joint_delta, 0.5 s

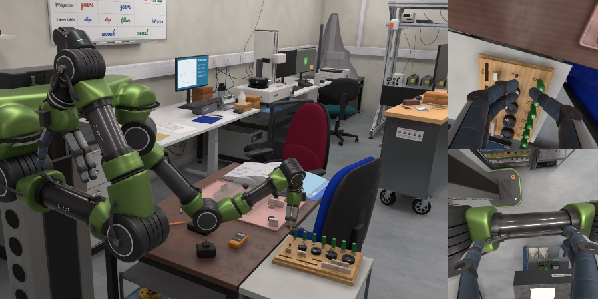R joints 2 78 132 1 111 -1, 252 -229 1261, 0 0 -100, 100 0 0, 126, tips 0 -75 146, 12 74 147, -12 74 147. L joints 35 32 93 -30 -103 -129, 522 578 845, 5 -9 -99, -13 99 -10, 16, tips 0 17 145, 12 -16 147, -12 -16 146. Torso joints 469. Base. Camera 978 -837 1586, -45 84 -29, 88 48 3

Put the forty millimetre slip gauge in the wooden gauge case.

R500500500500501500500 L661484514552553458501t500501500i500499500m500499500 B500500500
